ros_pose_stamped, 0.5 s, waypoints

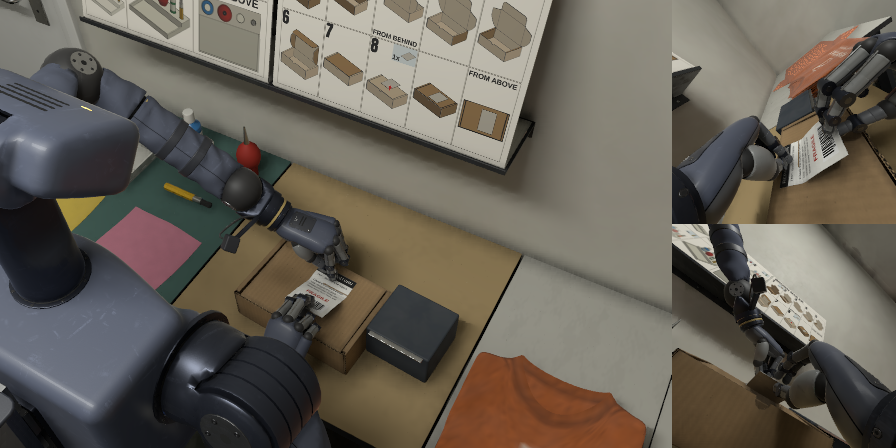R 381 -68 101, 95 3 -32, 32 1 95, 3, tips 16 39 124, 23 58 125, 7 58 124, -11 43 56, -22 42 51. L 474 -67 84, 6 -34 -94, -16 93 -34, 0, tips 8 -47 122, 17 -47 124, 6 -43 74, -10 -41 66, -21 -39 59. Base. Camera -189 -482 1135, 56 34 -76, 50 -87 -2
right_pose: {position: {x: 0.3812, y: -0.0679, z: 0.1006}, orientation: {x: 0.567, y: 0.583, z: 0.419, w: 0.404}}
right_gripper: {position: 0.0034}
right_thumb: {thumb_x: 0.0164, thumb_y: 0.0394, thumb_z: 0.1242}
right_index: {index_x: 0.0233, index_y: 0.0577, index_z: 0.1248}
right_middle: {middle_x: 0.0065, middle_y: 0.0579, middle_z: 0.1239}
right_ring: {ring_x: -0.0106, ring_y: 0.0432, ring_z: 0.0560}
right_little: {little_x: -0.0221, little_y: 0.0421, little_z: 0.0512}
left_pose: {position: {x: 0.4742, y: -0.0669, z: 0.0843}, orientation: {x: -0.085, y: 0.981, z: -0.174, w: 0.014}}
left_gripper: {position: 0.0000}
left_thumb: {thumb_x: 0.0076, thumb_y: -0.0466, thumb_z: 0.1224}
left_index: {index_x: 0.0175, index_y: -0.0473, index_z: 0.1244}
left_middle: {middle_x: 0.0064, middle_y: -0.0434, middle_z: 0.0741}
left_ring: {ring_x: -0.0096, ring_y: -0.0405, ring_z: 0.0661}
left_little: {little_x: -0.0212, little_y: -0.0392, little_z: 0.0591}
base: {forward: 0.0000, left: 0.0000, turn_left: 0.000}

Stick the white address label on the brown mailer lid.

right_pose: {position: {x: 0.3821, y: -0.0682, z: 0.1035}, orientation: {x: 0.569, y: 0.587, z: 0.413, w: 0.401}}
right_gripper: {position: 0.0286}
right_thumb: {thumb_x: 0.0153, thumb_y: 0.0219, thumb_z: 0.1233}
right_index: {index_x: 0.0233, index_y: 0.0672, index_z: 0.1248}
right_middle: {middle_x: 0.0065, middle_y: 0.0671, middle_z: 0.1247}
right_ring: {ring_x: -0.0106, ring_y: 0.0425, ring_z: 0.0596}
right_little: {little_x: -0.0222, little_y: 0.0414, little_z: 0.0548}
left_pose: {position: {x: 0.4732, y: -0.0673, z: 0.0809}, orientation: {x: -0.086, y: 0.981, z: -0.172, w: 0.012}}
left_thumb: {thumb_x: 0.0147, thumb_y: -0.0424, thumb_z: 0.1245}
left_index: {index_x: 0.0168, index_y: -0.0503, index_z: 0.1253}
left_middle: {middle_x: 0.0064, middle_y: -0.0434, middle_z: 0.0735}
left_ring: {ring_x: -0.0096, ring_y: -0.0405, ring_z: 0.0649}
left_little: {little_x: -0.0211, little_y: -0.0393, little_z: 0.0589}
base: {forward: 0.0001, left: 0.0000, turn_left: 0.000}
